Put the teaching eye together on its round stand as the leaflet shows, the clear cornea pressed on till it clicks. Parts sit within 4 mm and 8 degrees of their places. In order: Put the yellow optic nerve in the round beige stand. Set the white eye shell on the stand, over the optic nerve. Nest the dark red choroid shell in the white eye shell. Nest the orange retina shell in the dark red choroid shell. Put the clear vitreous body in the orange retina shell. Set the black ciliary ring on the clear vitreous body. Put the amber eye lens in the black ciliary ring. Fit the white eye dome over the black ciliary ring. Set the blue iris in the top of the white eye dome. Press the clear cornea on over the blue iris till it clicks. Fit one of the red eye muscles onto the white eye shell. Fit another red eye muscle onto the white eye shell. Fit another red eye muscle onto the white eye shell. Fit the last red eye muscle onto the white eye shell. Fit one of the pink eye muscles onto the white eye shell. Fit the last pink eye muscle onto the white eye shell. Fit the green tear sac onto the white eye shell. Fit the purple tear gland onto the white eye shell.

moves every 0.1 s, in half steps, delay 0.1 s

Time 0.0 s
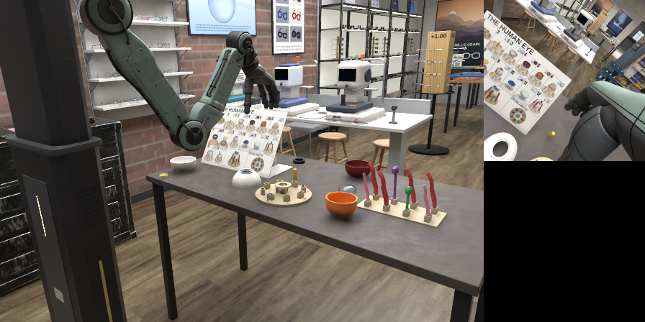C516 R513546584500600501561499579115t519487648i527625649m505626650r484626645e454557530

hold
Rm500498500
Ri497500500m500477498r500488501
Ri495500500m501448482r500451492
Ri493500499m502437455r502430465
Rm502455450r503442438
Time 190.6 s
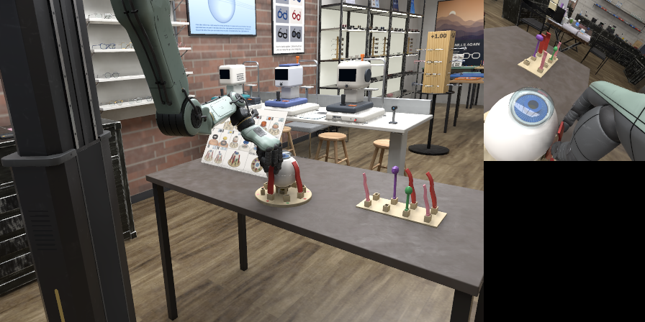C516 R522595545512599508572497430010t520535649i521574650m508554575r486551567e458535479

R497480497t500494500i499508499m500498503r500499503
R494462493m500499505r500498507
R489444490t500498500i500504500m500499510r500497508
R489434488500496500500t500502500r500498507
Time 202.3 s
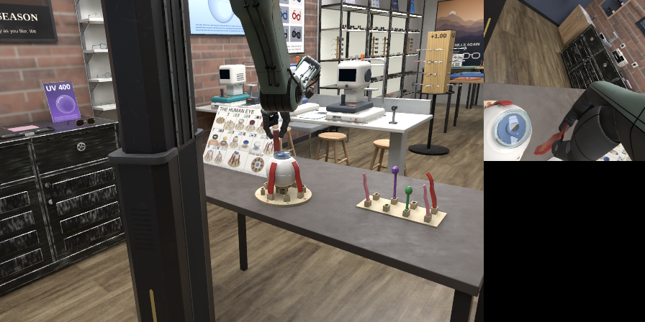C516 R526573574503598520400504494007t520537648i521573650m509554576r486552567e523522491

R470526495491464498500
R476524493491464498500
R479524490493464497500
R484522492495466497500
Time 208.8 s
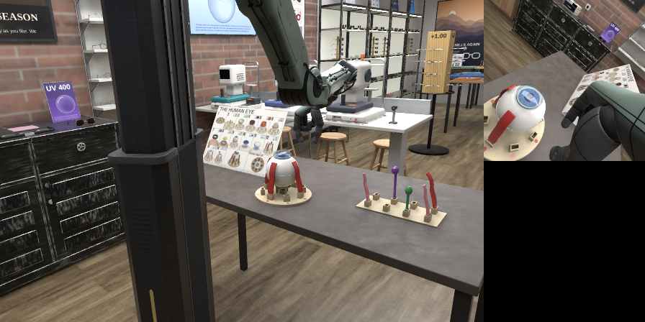C516 R558575569501600498418502557021t519528649i520584651m508552589r487548579e537520487

R530498489500514500500
R559496478498530500500
R571496471499536502500
R571498469500536502500
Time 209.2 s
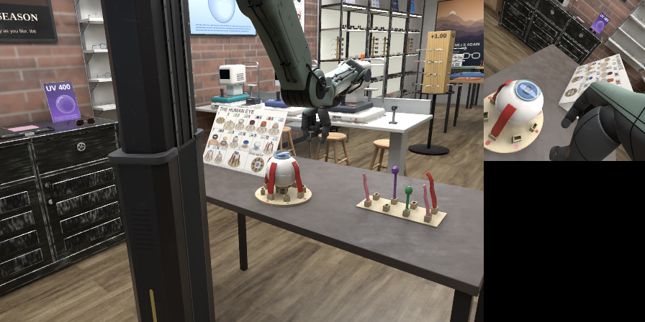C516 R568574565500600497430502571021t519528649i520584651m508552589r487548579e540521482

R570498467500536502500
R570498465500536500500
R571500461500536500500
R570500459500536500500
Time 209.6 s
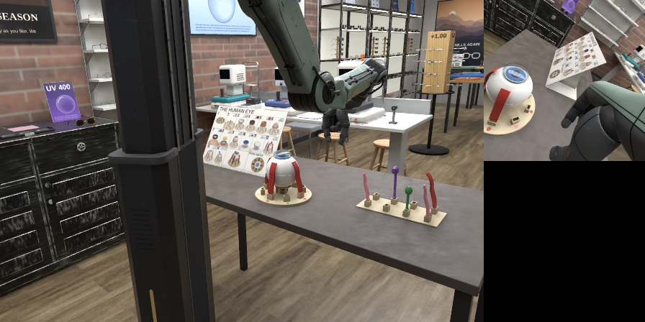C516 R584574558498600498452501588021t519528649i520584651m508552589r487548579e543523475

R572500456500536500500
R572502456500536500500
R570504455500536500500
R569504453500536500500
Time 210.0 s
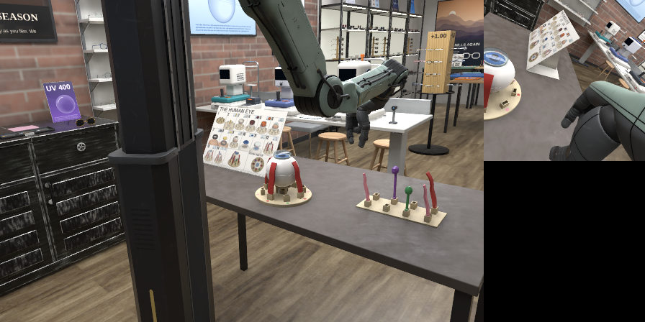C516 R600575548496600499479500598021t519528649i520584651m508552589r487548579e546525469

R568506449500536498500
R568506449500536498500
R568508447500536500500
R567508445500536500500
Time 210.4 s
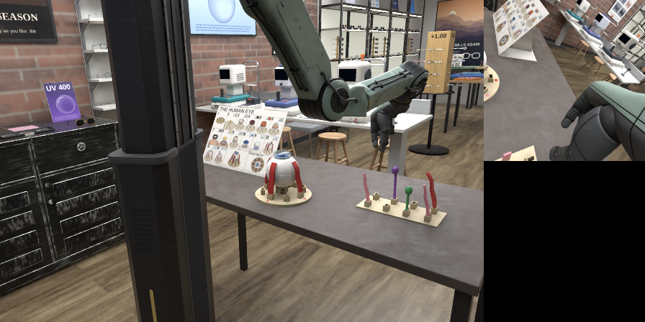C516 R616576537495600500507500600021t519528649i520584651m508552589r487548579e548526462

R565510446500536498500
R563508446501536498500
R561510443501536498500
R559510443500536498500
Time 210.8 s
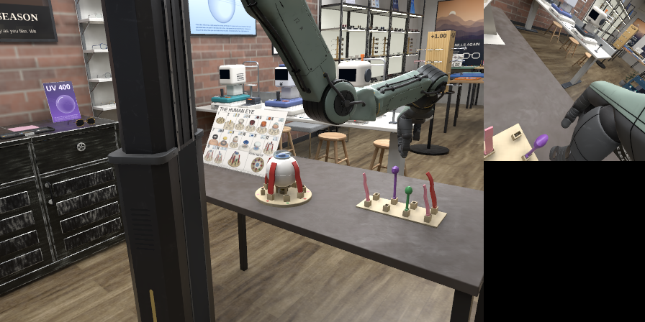C516 R630578524496600502534499594021t519528649i520584651m508552589r487548579e549527457

R555512446500536500500
R552514451500536500500
R541516457500534498500
R531518466500532498500
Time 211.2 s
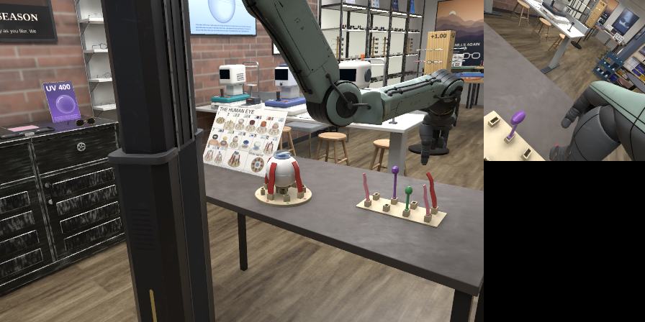C516 R642581513496600504559499581021t519528649i520584651m508552589r487548579e550527453

R516524480500524498500
R504532493500512500500
R500540500
R500544500
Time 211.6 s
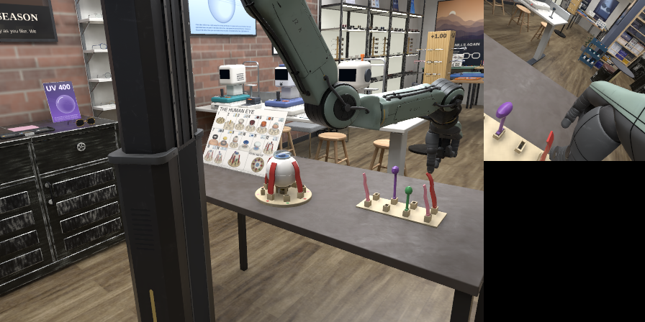C516 R644588511496600504568499574021t519528649i520584651m508552589r487548579e549528452

R500546500500500498500
R500540500
R499522502
R498506500
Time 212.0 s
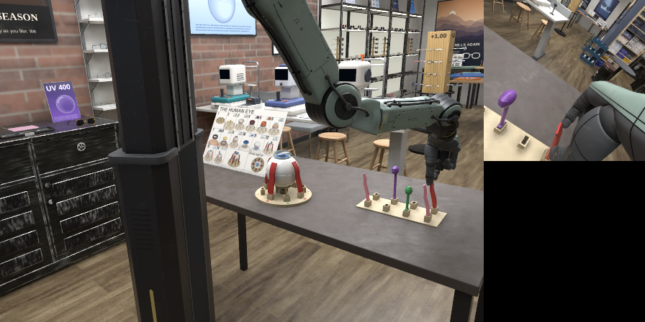C516 R644596511496600504568499574021t519528649i520584651m508552589r487548579e550527453

R500500500
hold
R500500500t500502500i501496500
R498502499t500505500i501493500
R497502497i501493500
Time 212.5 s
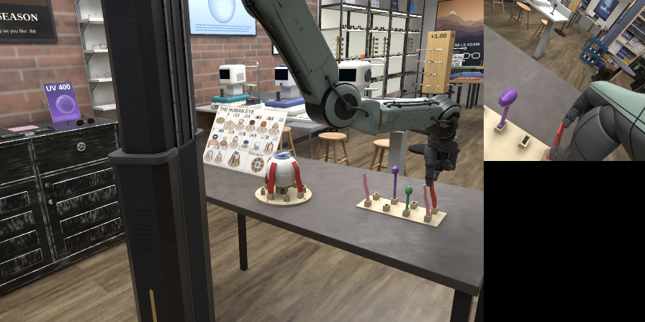C516 R644597511497600504568499574019t520529649i520582651m508552589r487548579e550527453

Rt500504500i501493500
R500500498t500504500i501493500
Rt500504500i501493500
Rt500504500i501493500
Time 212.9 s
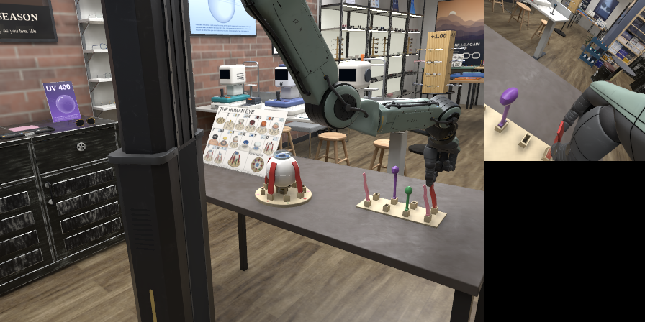C516 R644597510497600504568499574010t520534649i521573651m508552590r487548579e549528452

Rt500503499i500495498
Rt500509497i501490496m500500497r500501497
Rt501516495i502485494m500499496r500500496
Rm500500496
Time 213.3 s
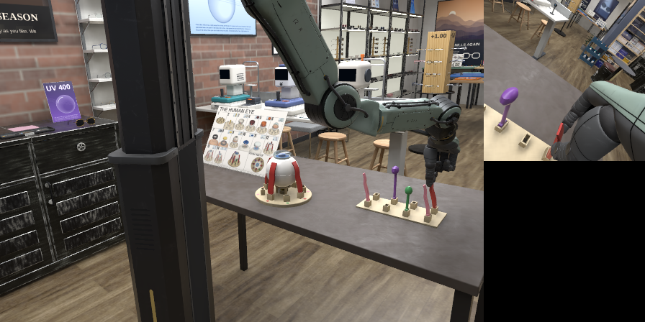C516 R644597510497600504568499574008t519534648i521571650m508553588r487549578e549528452

Rt502516496i503485495m500500496r500500497
R500496500m500500496r500500497
R498482500m500500496r500500497
R498466500i502485495m500500496r500501497
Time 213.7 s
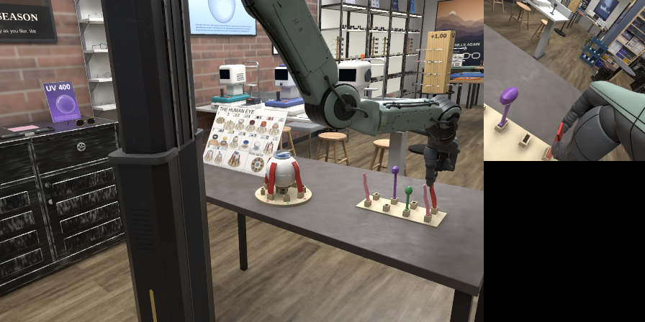C516 R644597510497600504568499574007t520535648i522571650m508552583r487549574e549528452

R500460500m500500496r500501497
R500466498
R500480498m500501497r500501497
hold
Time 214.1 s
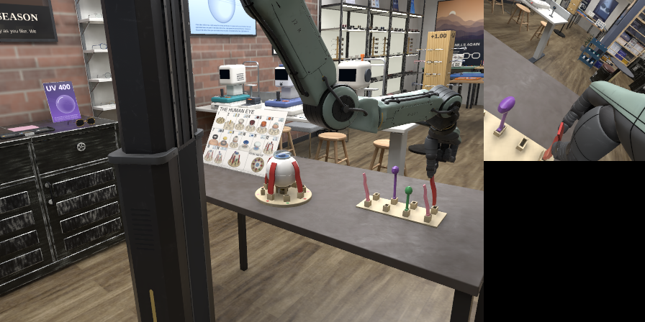C516 R643589510497600504568499574007t520535648i522571650m508552578r487550570e548528452

hold
Rm500501499r500501499
R500494500
R499470502500492500500
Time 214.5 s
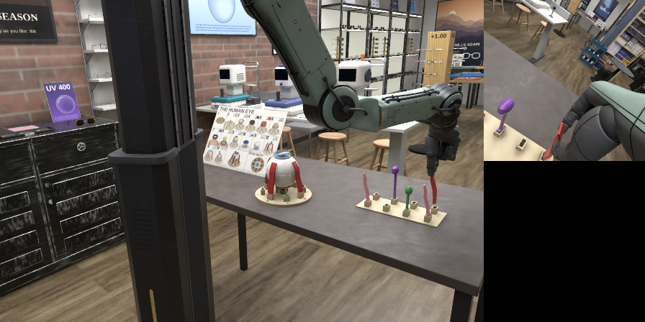C516 R643588510497600504568499574008t520535648i522571650m508554576r487551568e548528452

R493442506500482500500
R482420512500476500500
R468410522500472500500
R452416534500470500500
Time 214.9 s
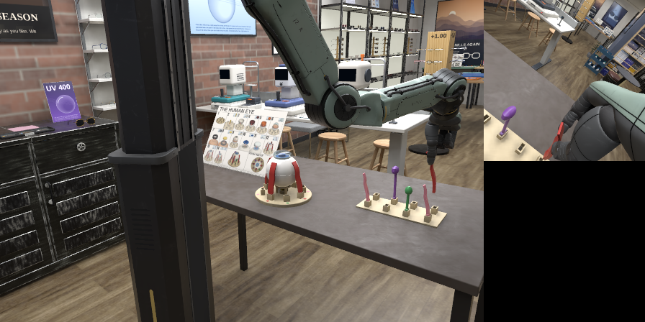C516 R641574512497600504557498582008t520536648i522571650m508554576r487551568e550527453

R438428541498470500500
R427442548499468502500
R423456555500466502500
R419470558500466502500
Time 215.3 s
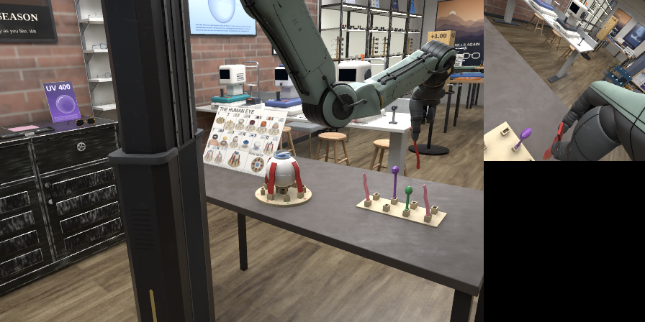C516 R627559521497600503536498593008t519536648i522571650m508554576r487551568e547528456

R415480559500466502500
R414490561500466502500
R414500561500464502500
R413508559500464502500
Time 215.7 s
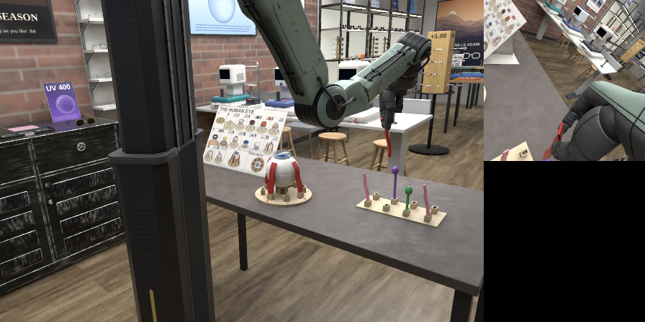C516 R608556534497600502510498599008t519536648i522571650m508554576r487551568e543529461

R413514559500464502500
R413520557500464502500
R414524555501464504500
R416528555501466504500
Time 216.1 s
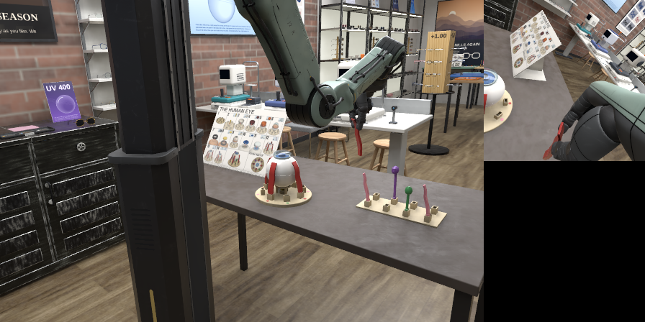C516 R589559547496600500483499599008t519536648i522571650m508554576r487551568e538529466

R418532554501466504500
R420536552499466504500
R422540551499466504500
R422542551499466504500
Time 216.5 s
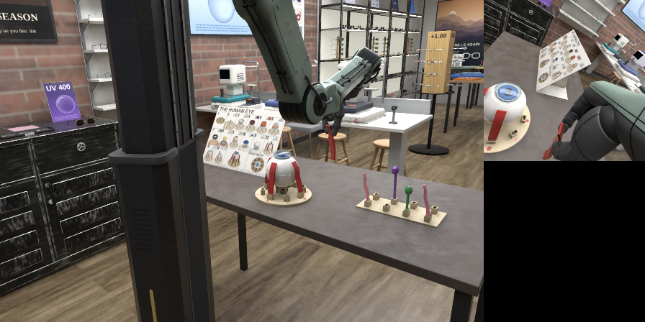C516 R571567559494600498457499591008t519536648i522571650m508554576r487551568e535528473

R421544549499468506500
R421548547499468506500
R426550544499470504500t503515496
R440546533499478504500
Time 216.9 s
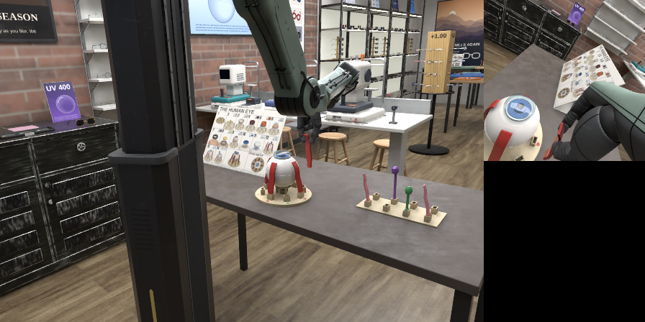C516 R555576568491599495438499579008t519536648i522571650m508554576r487551568e533525480

R456538521499484504500
R476520510
hold
R500500498500500500500
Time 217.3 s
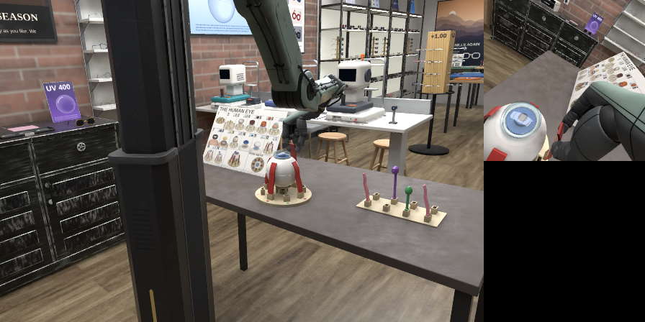C516 R544584573490599492429498570008t520535648i522571650m508554576r487551568e532522487

hold
hold
R503506495
R504512491
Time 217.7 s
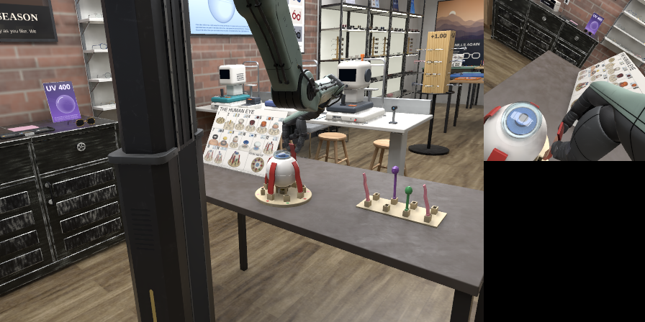C516 R545584573490599492428498570008t520535648i522571650m508554576r487551568e532522487

R504516489500498502500
R504516491
R503508495
R501502498
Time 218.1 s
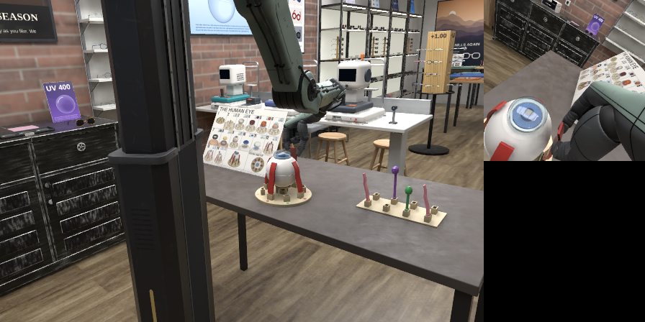C516 R545588571489599492428497569008t520535648i522571650m508554576r487551568e533522486

hold
hold
R500506500
R500512500
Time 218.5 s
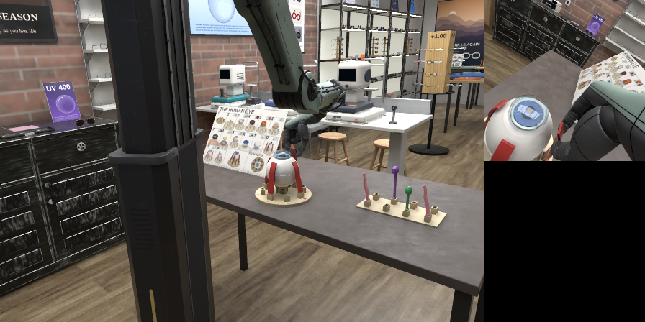C516 R545588571489599492428497569008t520535648i522571650m508554576r487551568e533522486

R500516500
R500518500
R500512500
hold
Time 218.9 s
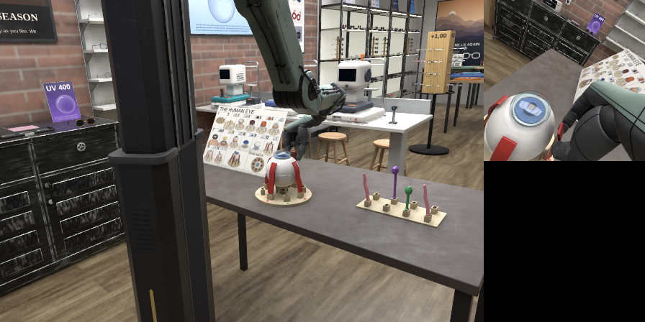C516 R545592571489599492428498569008t520535648i522571650m508554576r487551568e533521486

hold
hold
R500512498
R500524500t502512497i501489496
